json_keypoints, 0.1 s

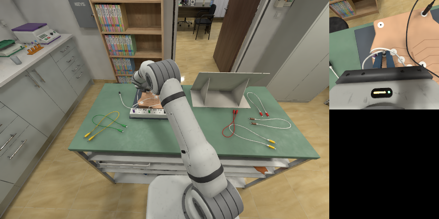R 761 278 72, 56 -11 -82, -19 -98 0, 11. Base. Head 0 48. Camera 1 149 690, 67 0 -74, 0 -100 0
{"arm": {"points": [693.6, 290.6, 170.9, 764.0, 292.9, 72.5, 758.0, 262.5, 72.4]}, "base": [0.0, 0.0, 0.000], "head": [-0.001, 0.838]}

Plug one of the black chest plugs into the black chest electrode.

{"arm": {"points": [693.3, 290.8, 160.6, 761.3, 287.6, 61.3, 757.4, 267.9, 61.3]}, "base": [0.2, 0.0, 0.000]}
